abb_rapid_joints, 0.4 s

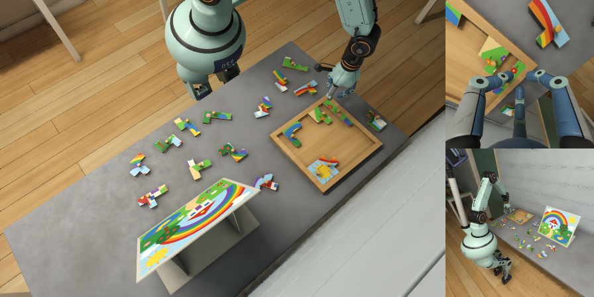R joints -20 33 104 -5 35 -74, 443 168 81, 0 0 -100, -14 99 0, 26, tips 0 -21 147, 18 11 146, -18 10 147. Torso joints 255. Base. Camera 679 -517 932, -34 25 -91, 63 78 -2
MoveAbsJ [-19.7,32.9,104.2,-5.4,34.8,-74.0], vmax, fine, tool0;
g_MoveTo 25.8;
Set_thumb [0.0,-20.9,146.8];
Set_index [18.0,10.6,146.3];
Set_middle [-18.1,10.5,146.7];
Set_torso [255.0];
Set_base [0.0,0.0,0.0];

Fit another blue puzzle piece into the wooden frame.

MoveAbsJ [-21.8,29.2,112.9,-6.7,29.9,-87.6], vmax, fine, tool0;
g_MoveTo 25.7;
Set_thumb [0.0,-20.8,146.7];
Set_index [18.1,10.7,146.2];
Set_middle [-18.3,10.0,147.0];
Set_base [0.0,-0.2,0.0];
